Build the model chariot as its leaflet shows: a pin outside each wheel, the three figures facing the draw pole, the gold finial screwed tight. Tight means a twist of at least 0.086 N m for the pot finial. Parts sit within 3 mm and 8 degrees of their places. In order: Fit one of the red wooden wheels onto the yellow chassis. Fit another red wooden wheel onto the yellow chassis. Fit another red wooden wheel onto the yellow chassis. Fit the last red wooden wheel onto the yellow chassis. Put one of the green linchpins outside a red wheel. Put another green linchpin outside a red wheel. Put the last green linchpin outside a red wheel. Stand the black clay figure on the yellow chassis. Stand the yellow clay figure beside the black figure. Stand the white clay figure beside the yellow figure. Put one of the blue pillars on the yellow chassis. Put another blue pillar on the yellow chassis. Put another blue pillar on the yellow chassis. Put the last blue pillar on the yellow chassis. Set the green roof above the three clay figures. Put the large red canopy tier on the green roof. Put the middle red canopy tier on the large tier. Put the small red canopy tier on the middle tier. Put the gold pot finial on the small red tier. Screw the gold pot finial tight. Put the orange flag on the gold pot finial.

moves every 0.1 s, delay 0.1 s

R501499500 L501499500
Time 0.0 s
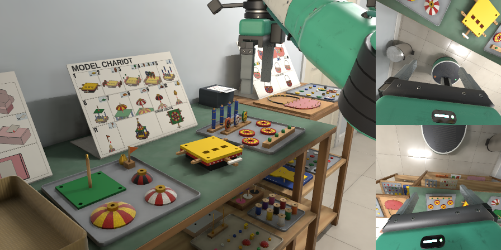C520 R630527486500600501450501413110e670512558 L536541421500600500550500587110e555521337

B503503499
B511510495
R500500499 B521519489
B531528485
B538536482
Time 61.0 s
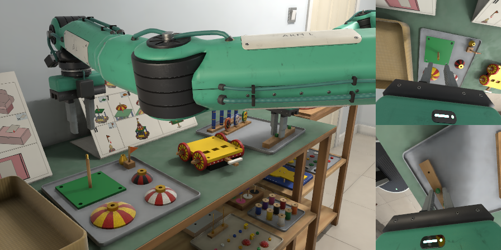C520 R577606518500600500443500582022e656521555 L440571441500600500575500566030e496524366

hold
hold
hold
R500486499
R498472498
R488462496
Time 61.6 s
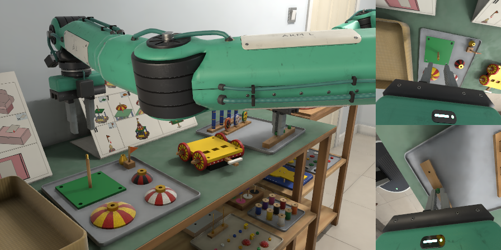C520 R577602518500600500443500582011e656520555 L440571441500600500575500566030e496524366

R477461492
R463470488e464485492
R454482485
R450489484
R450490484
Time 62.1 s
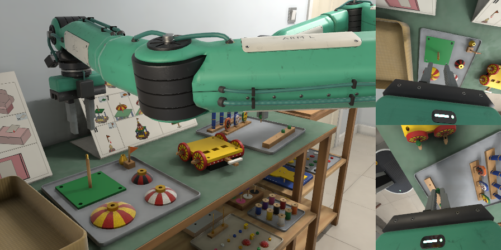C520 R559588513501600500443501582011e643513552 L440571441500600500575500566030e496525367

R450492484
R452495485
R460507488
R470518491
R484523495
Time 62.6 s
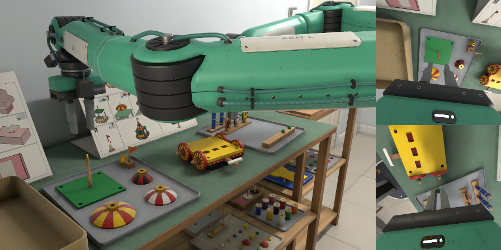C520 R533589506501600500443501582011e617515541 L440571441500600500575500566030e496525366

R495521498
R501513500
hold
hold
hold
R501500500
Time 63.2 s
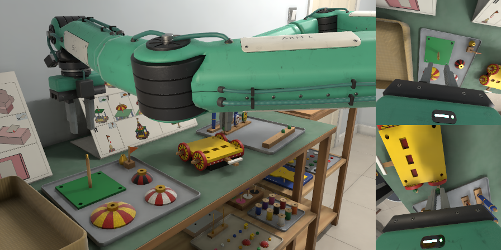C520 R532595505500600500443500582011e615519540 L440571441500600500575500566030e496525366

hold
R502500501
hold
hold
hold
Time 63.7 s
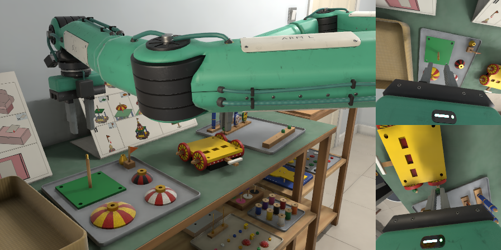C520 R532595505500600500443500582011e615519540 L440571441500600500575500566030e496525366

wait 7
R502504499e499501499
R502510499e497503498
R502511500
R501508500
R501503500
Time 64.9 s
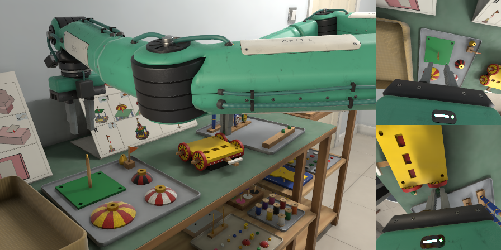C520 R532599505500600500443500582011e615520540 L440571441500600500575500566030e496526366

hold
hold
R501502500
R501505500
R501506500
R501505500
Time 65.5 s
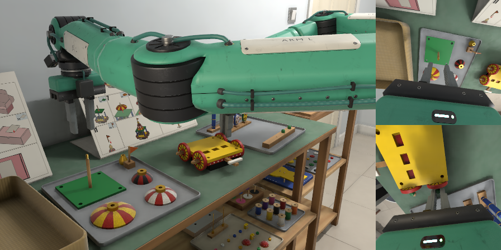C520 R532601505500600500443500582011e615521539 L440571441500600500575500566030e496525366

hold
hold
R501500500500501500514
R501500500500501500511
hold
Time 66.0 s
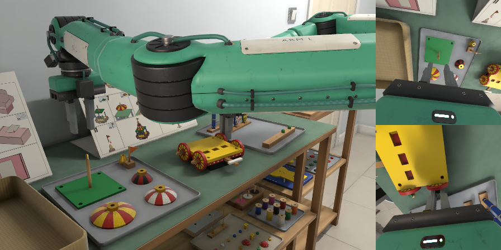C520 R532602505500600500443500582012e614522539 L440571441500600500575500566030e496525366

hold
hold
hold
R504485501
R509471503
R523465509
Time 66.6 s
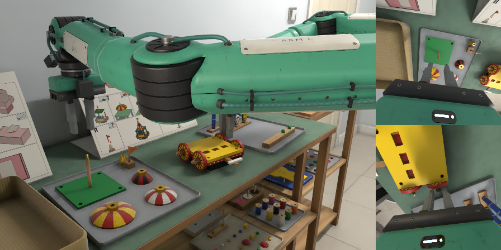C520 R533599506500600500443500582022e615521540 L440571441500600500575500566030e496525366

R538471515
R548481520
R553492523
R556498523
R555498523e553496517
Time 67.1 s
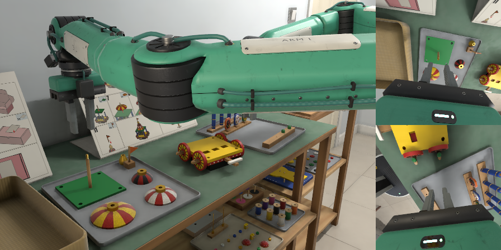C520 R554589514500600500444500583022e635514550 L440571441500600500575500566030e496525366

R554498523
R552501522
R544511517
R533522513
R519526507
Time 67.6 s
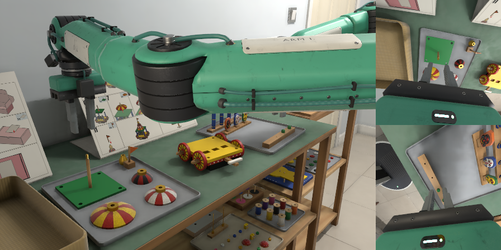C520 R580591524500600500443500582022e663514556 L440571441500600500575500566030e496526366

R508524503
R503514500
hold
R501499499
hold
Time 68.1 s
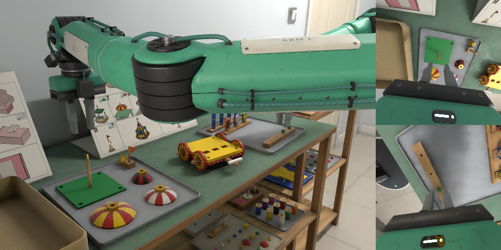C520 R583599526500600500444500583022e667518556 L440571441500600500575500566030e496526367

hold
hold
R500500499
hold
R500499499
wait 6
R501507499
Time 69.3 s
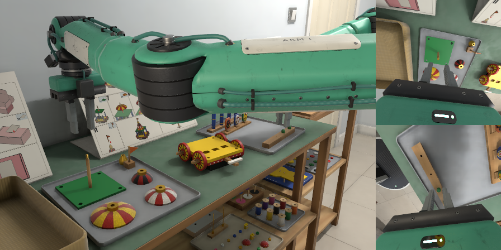C520 R583599526500600500444500583022e666518556 L440571441500600500575500566030e496526367

R501514499500499501500e495504500
R501515499
R501511500
hold
hold
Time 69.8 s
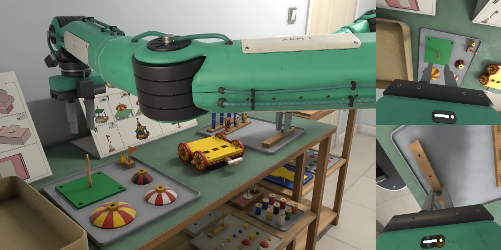C520 R583605525500600500443500582022e665520556 L440571441500600500575500566030e496525367

R500499499
R500500499500500500478
hold
hold
hold
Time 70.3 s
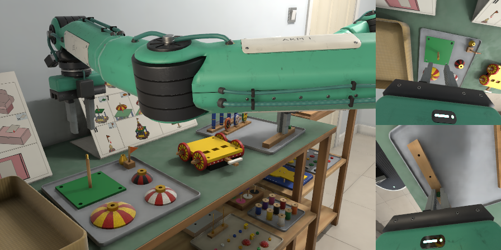C520 R583606525500600500443500582011e665520556 L440571441500600500575500566030e496525367

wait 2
R500486499
R499472498
R491462491
R481462483
R470472475e462486495
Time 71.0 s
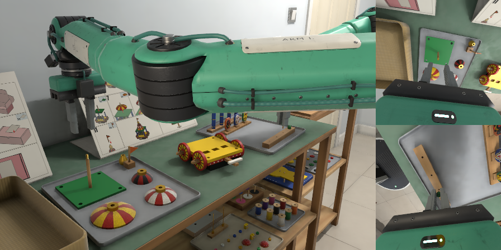C520 R581596524499600500443500582011e665517556 L440571441500600500575500566030e496525367

R463484469
R460491465
R460493465
R460493466
R460494466e450498480
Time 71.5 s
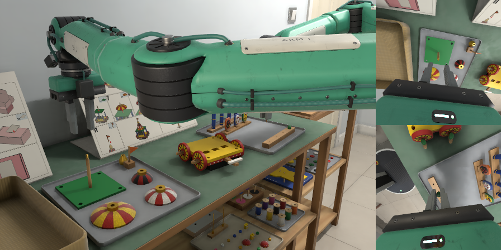C520 R562588509500600500443500582011e642513552 L440571441500600500575500566030e496525367

R460494465e451496477
R460494465
R460494466
R460494467
R460494466
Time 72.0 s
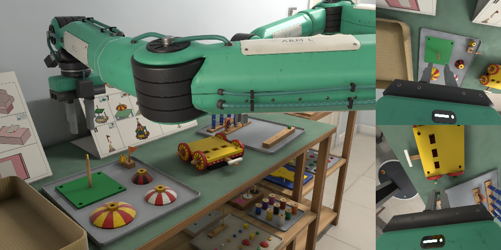C520 R539585492500600500443500582011e616512540 L440571441500600500575500566030e496526366

R460493466
R460493466
R461495467
R463500468
R467506472
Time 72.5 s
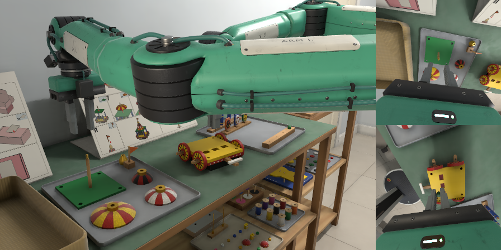C520 R515582472500600500443500582011e592514518 L440571441500600500575500566030e496526366

R476516480
R485524488
R494526495
R499522499
R501512500
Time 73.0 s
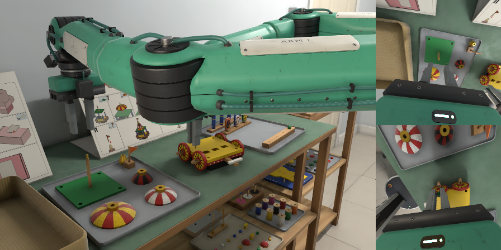C520 R505591465500600500443500582011e585520509 L440571441500600500575500566030e496526366

hold
R501499500
hold
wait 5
R502499501
R503499501
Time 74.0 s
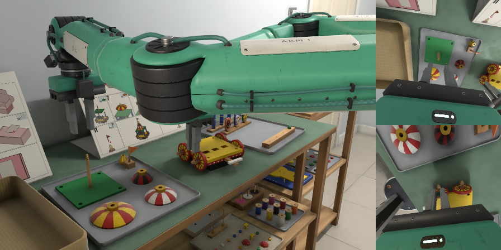C520 R505595464500600500443500582011e585521508 L440571441500600500575500566030e496526366

hold
hold
hold
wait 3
R502505501
R502511502
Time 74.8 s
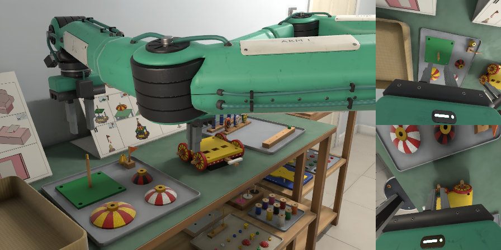C520 R505595465500600500443500582011e585521509 L440571441500600500575500566030e496526366

R501511502
R501508501
hold
hold
R502499501500500500500
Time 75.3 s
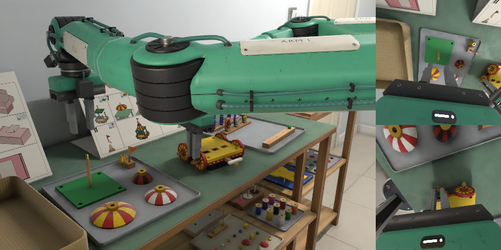C520 R505600465500600500443500582011e585524509 L440571441500600500575500566030e496526366

hold
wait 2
R502502500
R502505500
R501506500
R501504500
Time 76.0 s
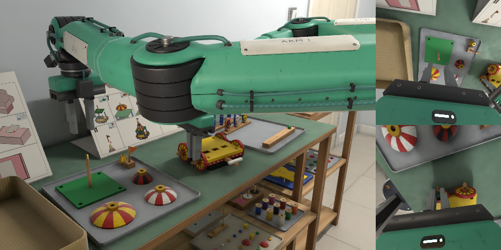C520 R505601465500600500443500582011e585525509 L440571441500600500575500566030e496526366

R501502500
hold
hold
hold
R502499500500500500514
R502499500500500500511
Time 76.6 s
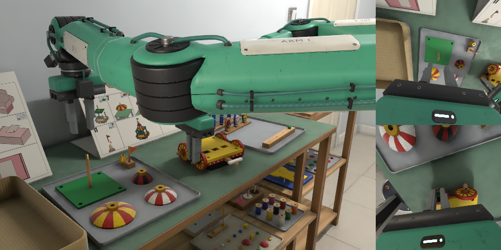C520 R505602465500600500443500582023e585526508 L440571441500600500575500566030e496526366

hold
hold
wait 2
R501486500
R502472501
R508459506
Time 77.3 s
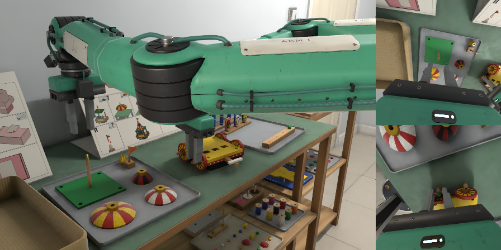C520 R505599465500600500443500582022e585523509 L440571441500600500575500566030e496526366

R516458512
R527468522e520478528
R536483530
R541494535
R542500535
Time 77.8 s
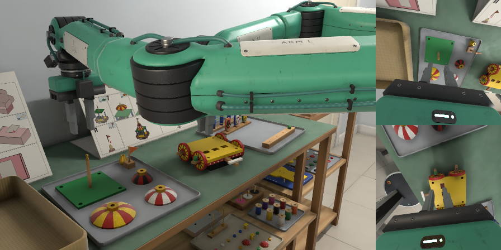C520 R515584473499600500443499582022e594513521 L440571441500600500575500566030e496526367

R542502535
R542502535
R542502535
R543502535
R543502535
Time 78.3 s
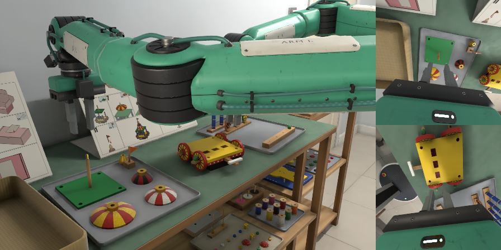C520 R537585491499600500443500582022e615512539 L440571441500600500575500566030e496526366

R543502535e545498524
R542502535
R542501535
R542502534
R542502535
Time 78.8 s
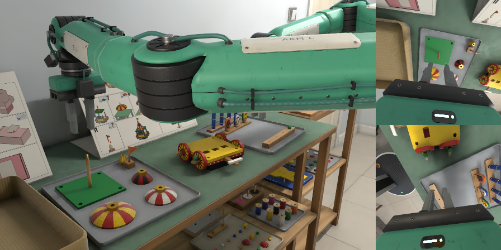C520 R562586511500600500443500582022e646512553 L440571441500600500575500566030e496525366

R542502535e549501510
R541502534e547501507
R541503533e549501505
R539506531
R530515525
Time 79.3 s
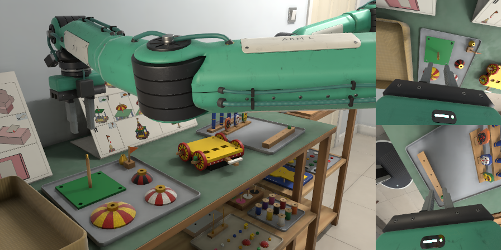C520 R581587527500600499443500582022e668513556 L440571441500600500575500566030e496525367

R521523518
R512526509
R505522503
R501512500
hold
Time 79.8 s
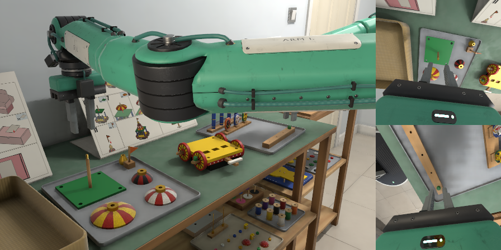C520 R592598535500600499443501582022e678517556 L440571441500600500575500566030e496526367

R501499499
hold
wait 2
R500499499
R499499498
hold
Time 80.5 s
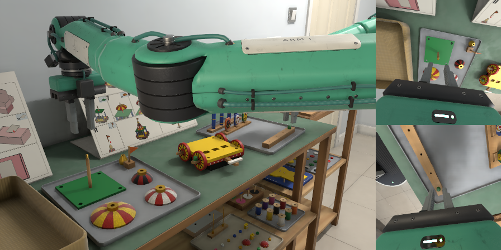C520 R591600535500600500443500582022e678518556 L440571441500600500575500566030e496526367

hold
hold
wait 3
R501506499
R501513499
R501515499
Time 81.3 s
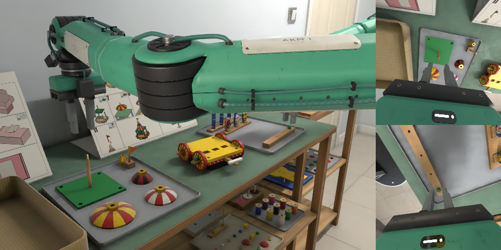C520 R591601535500600500443501582022e677519556 L440571441500600500575500566030e496526367

R501512499
R501506499
hold
hold
R501499500501500500478
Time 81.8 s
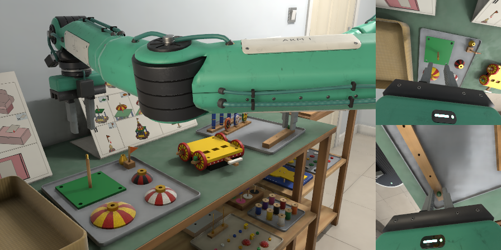C520 R591606535500600500443500582022e676520556 L440571441500600500575500566030e496526367

hold
hold
hold
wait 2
R500486499
R498473497e500489500
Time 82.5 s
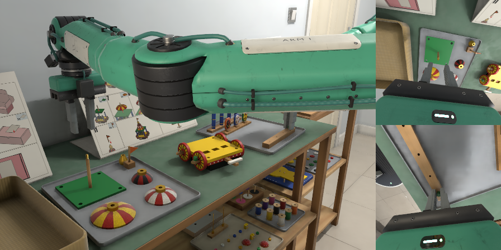C520 R591605535500600500443500582011e676520556 L440571441500600500575500566030e496526367

R489463492e490485500
R478462485e476485500
R466471479e461488499
R458483474
R456492472
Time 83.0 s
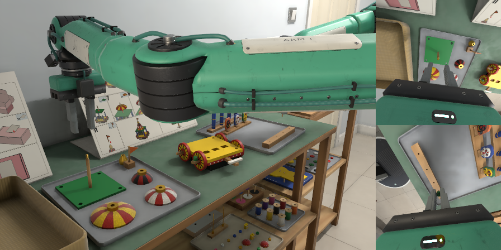C520 R578589527500600500443500582011e663513556 L440571441500600500575500566030e496526367

R455494471
R455494471
R455494471e449498486
R456495472e450498483
R455495472499500501500e451498480
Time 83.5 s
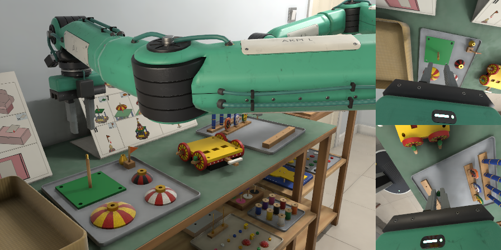C520 R556586514501600501443500582011e641512552 L440571441500600500575500566030e496526367

R455494472e453500478
R456494472
R455494472
R456495472
R456494473
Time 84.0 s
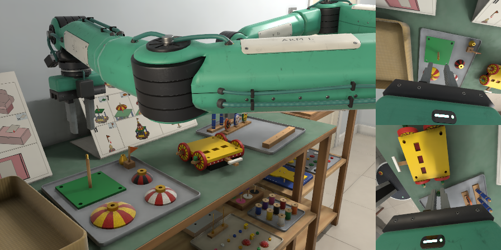C520 R531584500501600500443501582011e616512540 L440571441500600500575500566030e496525366

R455494473
R455494472
R456495473
R458500474
R464507477
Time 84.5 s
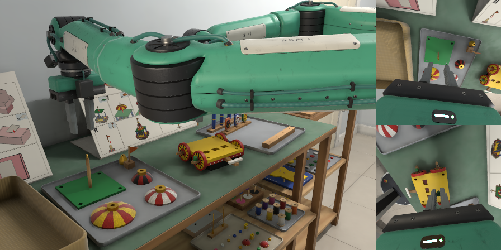C520 R506582486501600500443501582011e594514521 L440571441500600500575500566030e496525366

R473517483
R483525491
R493527497
R499522499
R502512501
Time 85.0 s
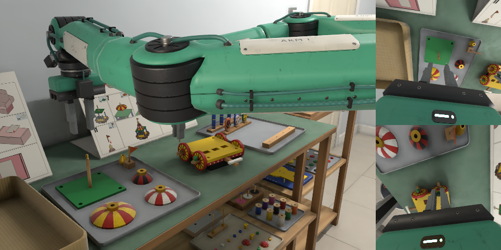C520 R495592480500600500443500582011e583521506 L440571441500600500575500566030e496525366

hold
hold
hold
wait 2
R502499501
R503499501
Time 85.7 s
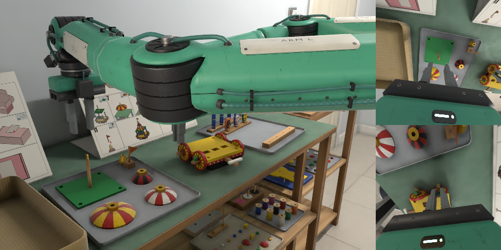C520 R495595480500600500443500582011e583523506 L440571441500600500575500566030e496525366

hold
hold
hold
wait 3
R501505500
R501511500
